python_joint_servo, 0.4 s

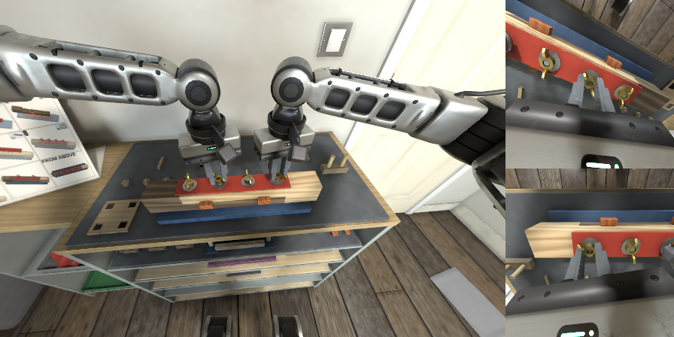R joints 87 26 -81 105 90 -98 60, 404 -62 121, 0 0 -100, -31 95 0, 18. L joints 109 30 -106 110 104 -79 -86, 391 82 121, 0 0 -100, -30 95 0, 18. Torso joints 406. Base. Head 0 45. Camera 121 0 421, 71 0 -71, 0 -100 0
right.servo_j([1.523, 0.462, -1.415, 1.827, 1.564, -1.708, 1.048])
right.gripper.move(0.018)
left.servo_j([1.901, 0.518, -1.851, 1.912, 1.810, -1.374, -1.504])
left.gripper.move(0.018)
torso.move(0.406)
base.move(0.000, 0.000, 0.000)
head.move(-0.001, 0.786)

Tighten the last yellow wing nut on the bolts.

right.servo_j([1.521, 0.459, -1.413, 1.824, 1.562, -1.714, 0.844])
right.gripper.move(0.055)
left.servo_j([1.906, 0.516, -1.859, 1.911, 1.813, -1.367, -1.299])
left.gripper.move(0.055)
